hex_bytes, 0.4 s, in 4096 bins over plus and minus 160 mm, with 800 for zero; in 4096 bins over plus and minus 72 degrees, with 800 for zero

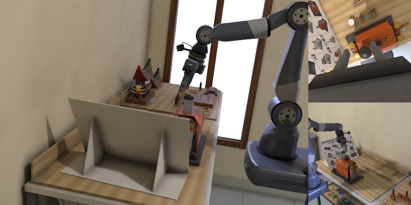R 153 341 1399, -24 97 6, 36 3 93, 58. Base. Camera 634, 3 28 96, 100 -9 0

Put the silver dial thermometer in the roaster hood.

B806AC9C57D7759998780800800800
